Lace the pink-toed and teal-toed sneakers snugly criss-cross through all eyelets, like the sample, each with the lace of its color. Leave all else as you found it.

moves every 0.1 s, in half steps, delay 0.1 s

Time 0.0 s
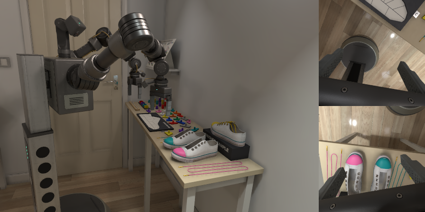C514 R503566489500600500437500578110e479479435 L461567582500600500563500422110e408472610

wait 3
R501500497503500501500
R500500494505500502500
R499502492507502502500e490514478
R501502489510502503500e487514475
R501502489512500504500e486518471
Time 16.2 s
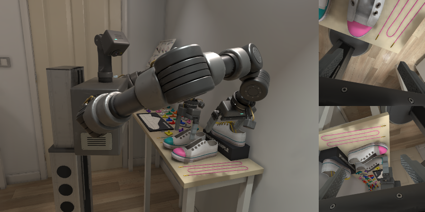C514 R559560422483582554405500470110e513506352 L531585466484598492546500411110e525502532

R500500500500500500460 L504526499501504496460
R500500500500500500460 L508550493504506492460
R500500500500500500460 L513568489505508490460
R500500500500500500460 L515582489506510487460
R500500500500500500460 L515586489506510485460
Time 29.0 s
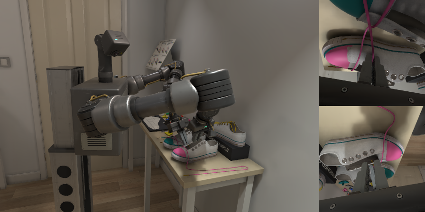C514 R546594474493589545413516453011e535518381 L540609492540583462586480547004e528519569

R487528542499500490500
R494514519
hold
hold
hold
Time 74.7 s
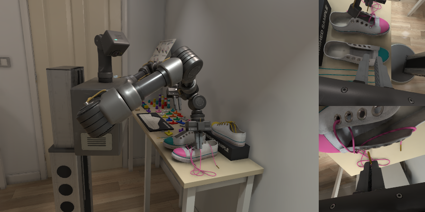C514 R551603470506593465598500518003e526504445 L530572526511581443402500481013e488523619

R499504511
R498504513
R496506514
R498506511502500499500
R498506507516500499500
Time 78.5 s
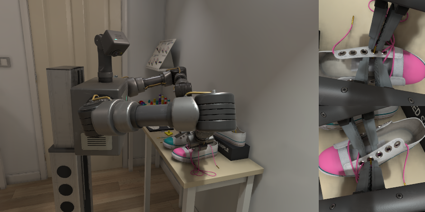C514 R550607475506578562596479517003e537531374 L549608482526590465404521482013e532528565

hold
hold
hold
hold
R500500500498500501510 L500500500500500500509
R500500500498500501509
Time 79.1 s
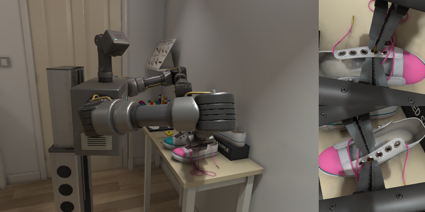C514 R550607475506578562596479517003e537531374 L550608482526590465404521482003e532528565

hold
hold
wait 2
R499498498
R498492494
R501476485 L499502503504496505500
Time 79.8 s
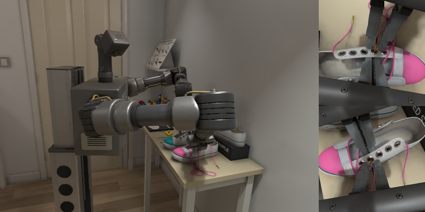C514 R550607475506578562596480517012e537531375 L550608482526590465404521482003e532528565

R507456470 L497510510513490513500
R518438460e471456464 L496514512523484524500
R530426452 L494514513534480531509
R534430457 L491508511539478533500
R527446468 L490506514541480533500
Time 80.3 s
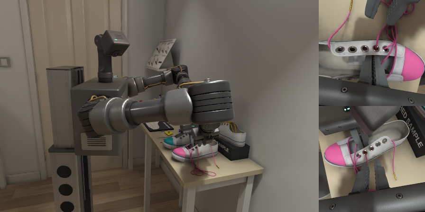C514 R554594467506578562596479517012e532524368 L549610484514597482404509474004e533525557

R515470482 L491504511530486526500
R507486496 L496502508515494514500
R503496501
hold
hold
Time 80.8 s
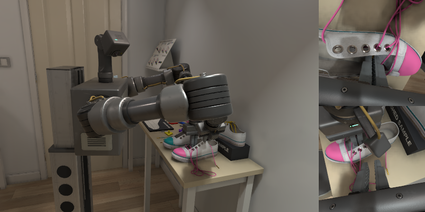C514 R557589464506578562596480517012e528520364 L547611486500600500405500467004e534522542

hold
hold
hold
R501496496501510508500 L498500501500500500490
R501490489501522521500 L501500502503500501500e497488491
R502482476500542538500 L504496505515498506500e489468455
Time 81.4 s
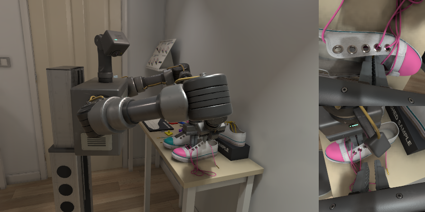C514 R557589464506578562597481515012e528520364 L547611486500600500405500467003e534522542

R504476467501558552500 L508492512529496511500e481454413
R504472461500570561500 L516488516541494514500e474458380
R505470458499572566500 L523486518543492515500e476484379
R505468460497574565500 L531488517531488511500e486508414
R506470462497572565500 L537492517515486506500e495516455
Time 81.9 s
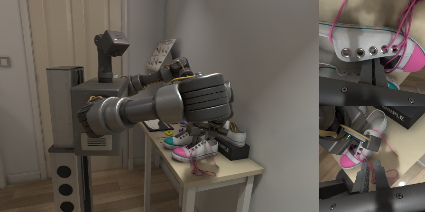C514 R558583456501580561593522469012e525519360 L550609489491597522407500464003e529515523

R504470467496572563500 L541498522504494501500e499510485
R503472465494572563500 L541502522499504498500e501506497
R504470463492572562500 L544502517495510498500e503502508
R504470461491572560500 L547500514490516495500
R506470462489572561500 L546496512482528491500
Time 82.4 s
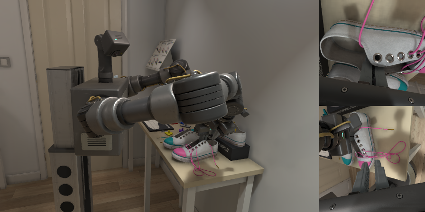C514 R559576447494581559537557426012e522518356 L560609493489595527408500462003e529517517

R504470463489572561500 L543494509475540488500
R503470465487572561500 L536488507469556483500
R502470463487574561500 L529486505470570481500
R504470463485574560500e495484504 L520488502482582485500
R505470460483576561500e496482506 L510492499499590490500
